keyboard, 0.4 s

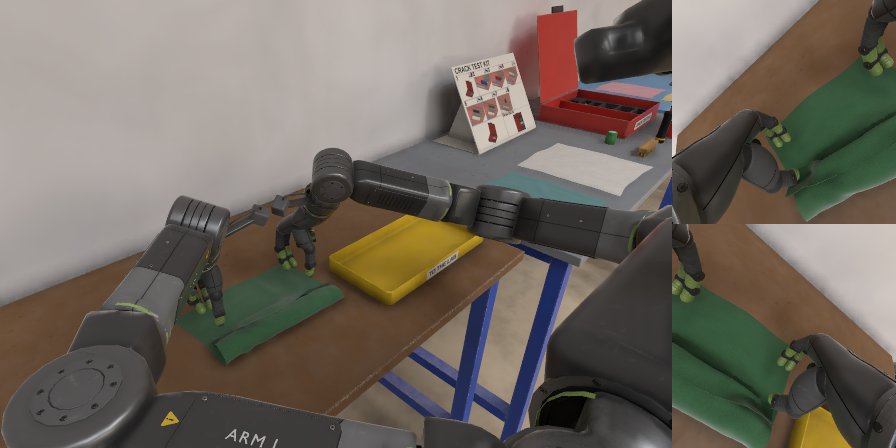R -74 509 721, 8 99 -14, -70 16 70, 42, tips 15 18 124, 24 75 125, 6 75 125, -10 40 65, -21 39 59. L -214 508 589, 13 99 -10, 63 -16 -76, 41, tips 15 -18 125, 24 -75 126, 6 -75 126, -10 -40 66, -22 -40 58. Base. Camera 1353, 0 50 87, 100 0 0

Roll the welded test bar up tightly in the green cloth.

R> a22 f16 w25 i7 q6 j2 L> a21 f16 w14 i3 e6 j7 little 1 0 1
